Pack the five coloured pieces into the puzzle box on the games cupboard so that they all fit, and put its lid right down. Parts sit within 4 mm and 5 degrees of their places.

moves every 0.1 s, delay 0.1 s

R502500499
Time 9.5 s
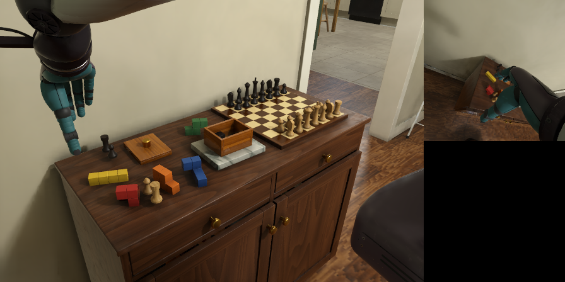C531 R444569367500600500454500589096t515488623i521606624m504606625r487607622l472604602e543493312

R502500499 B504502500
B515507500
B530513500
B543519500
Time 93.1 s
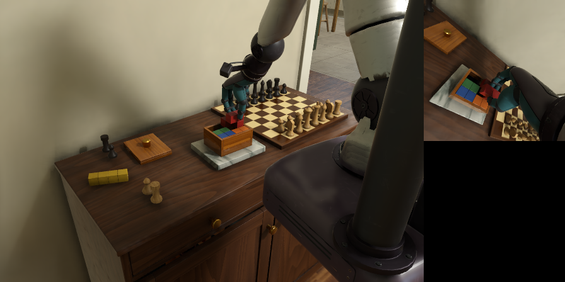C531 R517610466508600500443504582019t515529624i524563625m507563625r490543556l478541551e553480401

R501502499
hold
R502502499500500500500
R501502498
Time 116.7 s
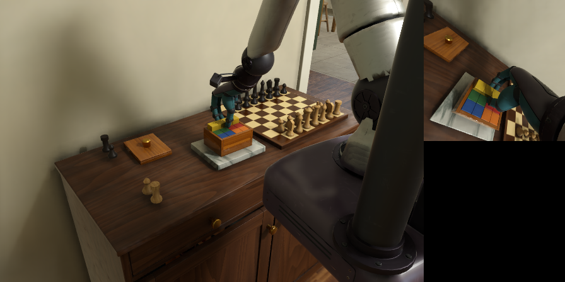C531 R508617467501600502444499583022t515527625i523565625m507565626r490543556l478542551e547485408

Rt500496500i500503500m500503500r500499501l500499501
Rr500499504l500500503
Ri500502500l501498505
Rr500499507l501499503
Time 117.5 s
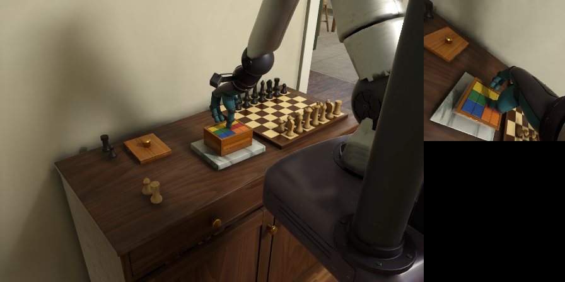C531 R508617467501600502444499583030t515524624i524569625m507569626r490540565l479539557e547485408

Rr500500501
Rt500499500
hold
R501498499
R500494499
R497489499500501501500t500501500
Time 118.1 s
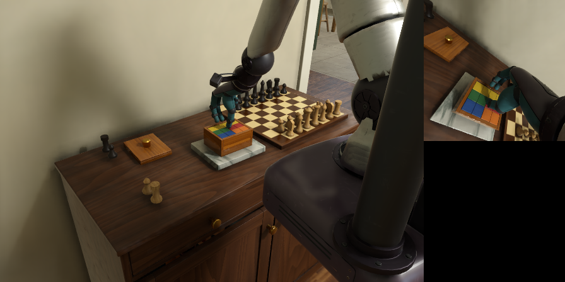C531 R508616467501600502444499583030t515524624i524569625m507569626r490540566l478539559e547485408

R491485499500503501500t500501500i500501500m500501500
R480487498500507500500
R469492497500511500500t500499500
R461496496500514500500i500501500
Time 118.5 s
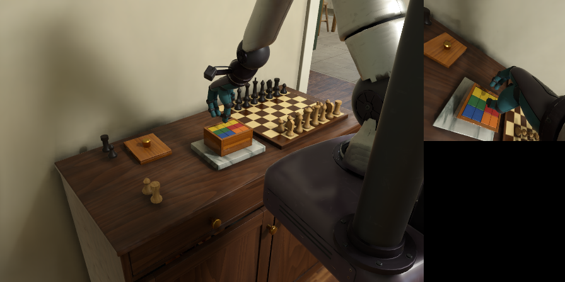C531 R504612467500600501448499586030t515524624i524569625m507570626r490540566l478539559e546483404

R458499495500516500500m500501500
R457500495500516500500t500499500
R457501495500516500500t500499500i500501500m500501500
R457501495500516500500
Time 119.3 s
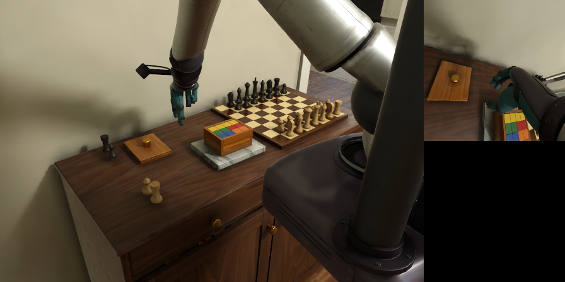C531 R475612465500600500484500599034t515522624i524572625m507571626r490540566l478539559e506497375

R458500495500516500500i500501500
R458502495500516500500
R458506495500516500500
R466515496500515500500
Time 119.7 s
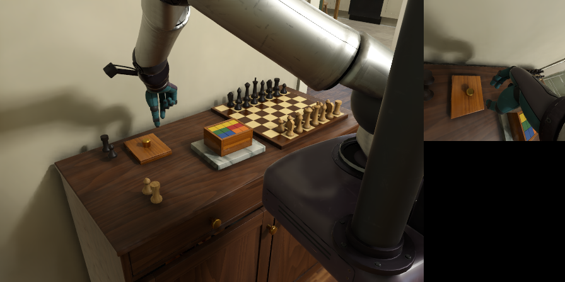C531 R460613463500600500503500600037t515521624i524573625m507573626r490540566l478539559e494510364

R476524497500513501500
R488529498500509501500
R496527499
R500521499
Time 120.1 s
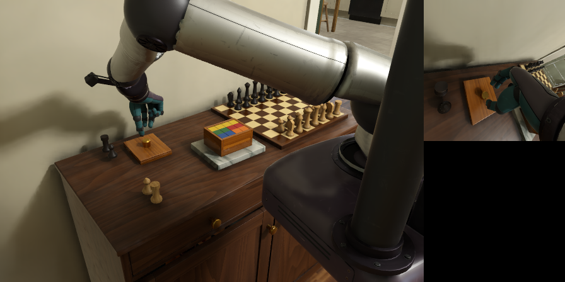C531 R452620462500600499517501599037t515521624i524573625m507573626r490540566l478539559e487524362

R502514499
hold
hold
hold
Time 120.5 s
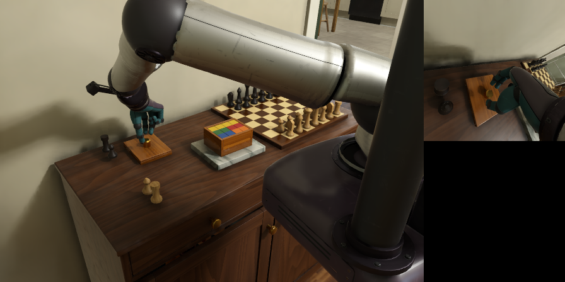C531 R451625462500600499518501598037t515521624i524573625m507573626r490540566l478539559e486528362

R501500499
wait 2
R502501499
hold
R502503500
R502504500i500499500
R502506500
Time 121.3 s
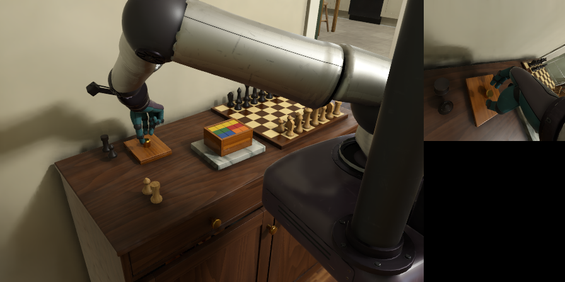C531 R451626462500600499517501598037t515521624i524573625m507573626r490540566l478539559e486528363

R503507500
R502507500501500500500
R502508500t500501500m500499500
R502508499
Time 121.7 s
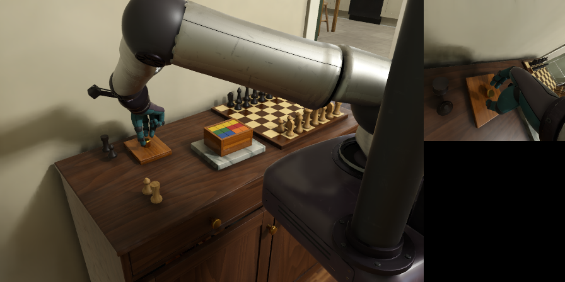C531 R452628463500600499518501598037t515521624i524572625m507573626r490540566l478539559e485530363

R502507499
R502506499500500500500
R501505499
R501504499
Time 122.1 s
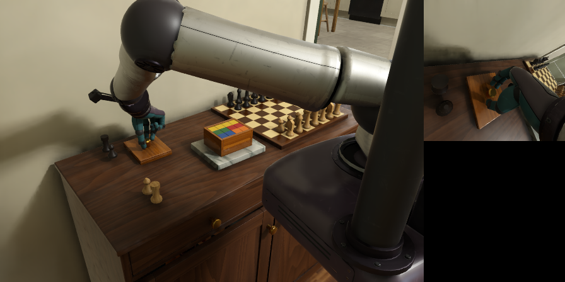C531 R452630463500600500517500598035t515522624i524572625m507572626r490540566l478539559e485532363

hold
R502501500
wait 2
Rm499501500
Rt500504500i500495500m499495500
Rm500495500
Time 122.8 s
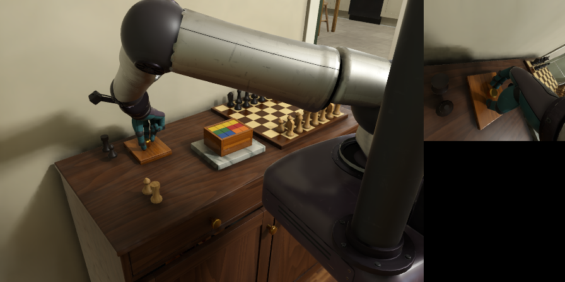C531 R452631463500600500517500598035t515522624i524572625m506572625r490540566l478539559e484532363

Rt500505500i500495500m500495500
Rt500504500i500495500m500495500
Rt500505500i500495500m500495500
Rt500505500i500495500m500495500
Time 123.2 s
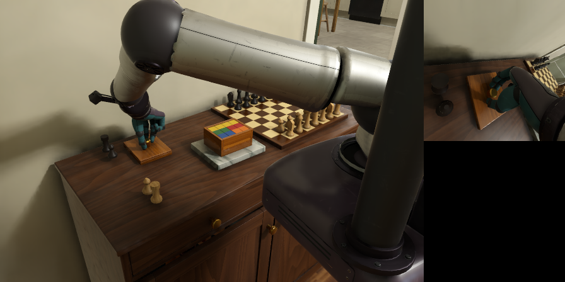C531 R452631463500600500517500598025t515525624i524566625m506565625r490540566l478539559e485532364

Rt500505500i500495500m500495500
Rt500506500i500494500m500495500
Rt500501500i500494500m500499500
Rt501506498i499498499m500498498
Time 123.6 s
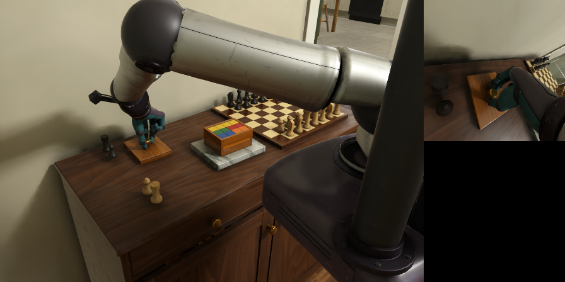C531 R452631463500600500517500598018t515528625i524560626m506560626r490540566l478539559e485532364

Rt501511497i498497498m500496498r500500497l500501498
Rt501513497m500495498l501500497
Ri499496498r500500497l501501497
Rt501512497i499495498r500500497l501501498
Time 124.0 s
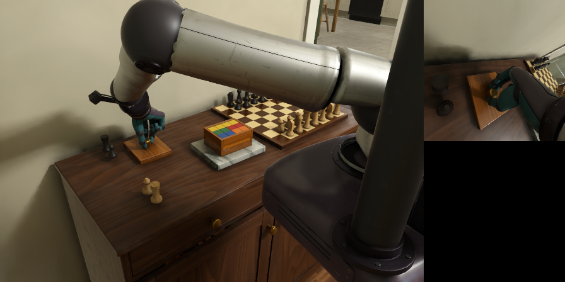C531 R452631463500600500517500598016t515529625i524560625m506560625r490540564l479539557e485532364

Rr500500497l501501498
hold
Rm500494498r500500497l500500498
hold
Rr500501497l500500498
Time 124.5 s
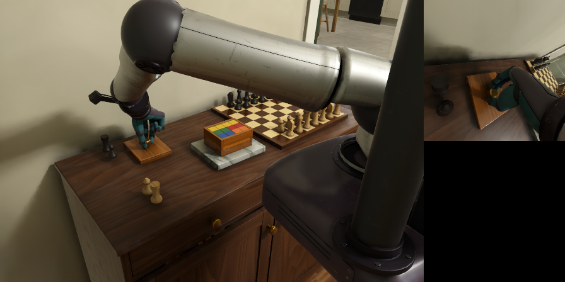C531 R452631463500600500517500598016t515529625i524560625m506560625r490540560l479540554e485532364

hold
R502500499t501513496i499494498m499494497l500501498
R502499499t501515496i499493498m499493497r500501499
R502496499
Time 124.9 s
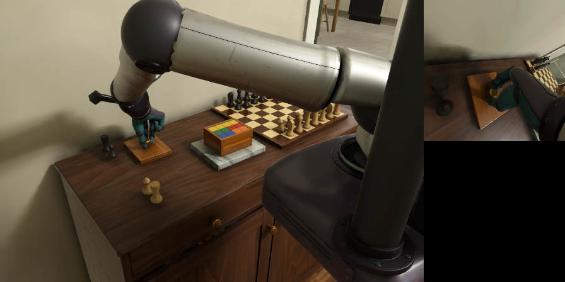C531 R452631463500600500517500598016t515529624i524560625m506560625r490541557l478541552e485532364

R501491499t501515496r499501499
R501485500r499501499
R501479500
R501474500
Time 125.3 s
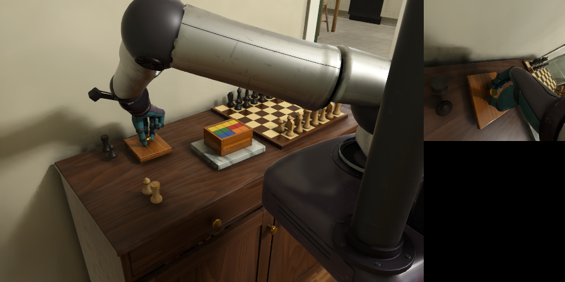C531 R452628463500600500518500598015t515529624i524560625m506560625r490542556l478541551e485531363

R502472499
R502471499
R502472499500496499500
R502472499500491500500
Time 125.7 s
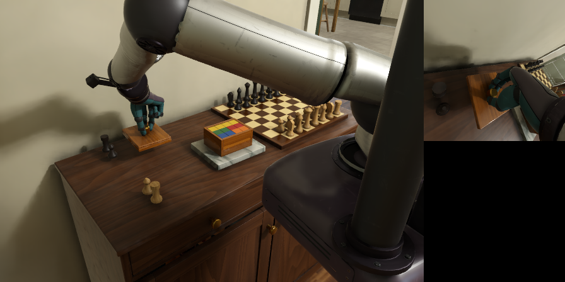C531 R452619463500600500517500598015t515529624i524560625m506560625r490542556l478541551e487525362

R505473499500486500500
R509474499500483500500
R515477499500481500500
R519481498500480500500
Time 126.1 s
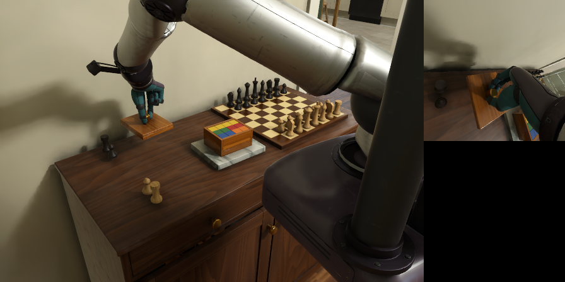C531 R454610463500600500501500600015t515529624i524560625m506560625r490542556l478541551e491515363

R524487498500480501500
R527492499500480501500
R528497499500480500500
R528499500500480500500
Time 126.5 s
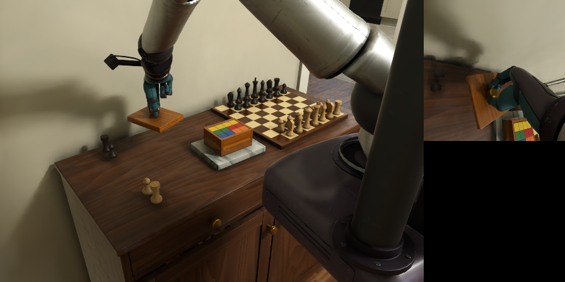C531 R461606463500600500478500597015t515529624i524560625m506560625r490542556l478541551e501501369

R528500499500480500500
R528500499500480501500
R528500498500480501500
R528500497500480501500
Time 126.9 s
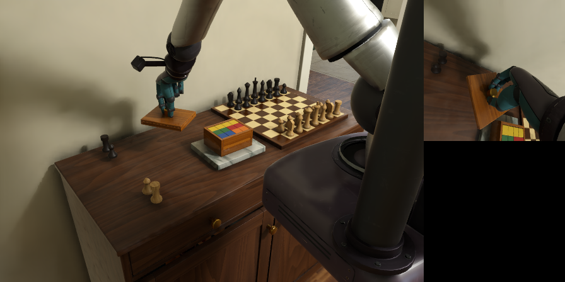C531 R471606463500600500455500589015t515529624i524560625m506560625r490542556l478541551e515490382

R528499498500480500500
R528499498500480500500
R529499499500480501500
R530500500500480501500
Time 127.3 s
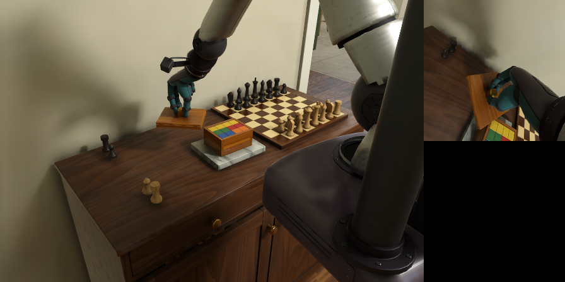C531 R480606463501600500435500576015t515529624i524560625m506560625r490542556l478541551e534484397

R530500500500480501500
R530500499499480501500
R529501498499480501500
R530501498499481501500
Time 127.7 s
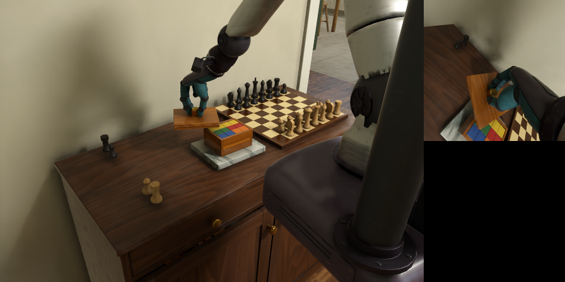C531 R490606463500600500419500559015t515529624i524560625m506560625r490542556l478541551e557485410

R530501499499481501500
R530500499499481500500t500515496
R530500499499480500500
R530500498500480501500
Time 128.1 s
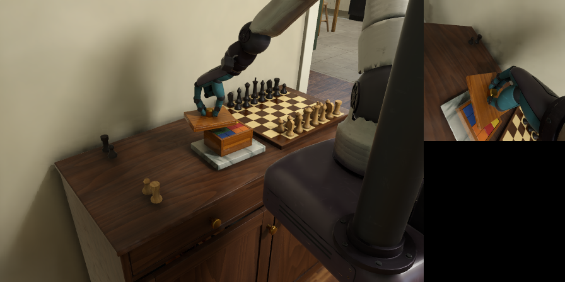C531 R499607462500600500408500539015t515530624i524560625m506560625r490542556l478541551e581492419

R529502498500483501500
R528503499500487501500
R522506499500492500500
R515509499
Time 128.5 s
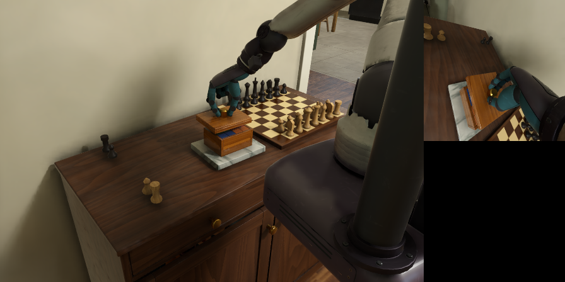C531 R509607463500600500402500520015t514530624i524560625m506560625r490542556l478541551e599501422

R508509498
R503508498
hold
R500502499
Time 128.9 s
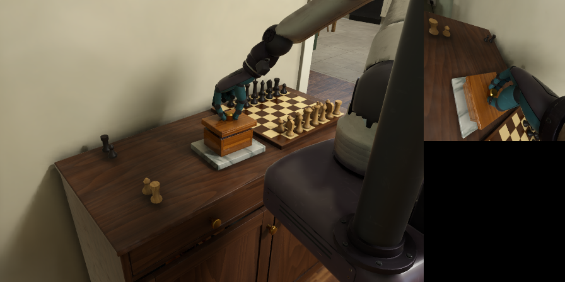C531 R512610463500600500402500518015t514530624i524560625m506560625r490542556l478541551e603504423

hold
R500500499
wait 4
R500501499
R499502498500500499500
hold
